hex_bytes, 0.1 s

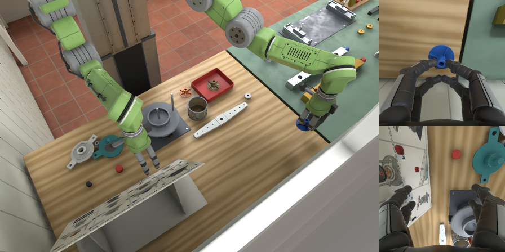R -163 787 375, 0 100 0, -58 0 82, 119, tips 19 -67 147, 18 67 147, -18 67 147, -18 -67 147. L 434 805 501, 6 100 -7, 81 0 58, 11, tips 18 12 147, 18 -15 147, -18 -6 143, -18 6 143. Base. Camera 901, 0 85 52, 100 0 0

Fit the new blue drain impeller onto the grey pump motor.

8008008008008008000F88008008008008008008008008008008008007FB80C7EF800800800FFF800800800800800800800800800800800800800800800
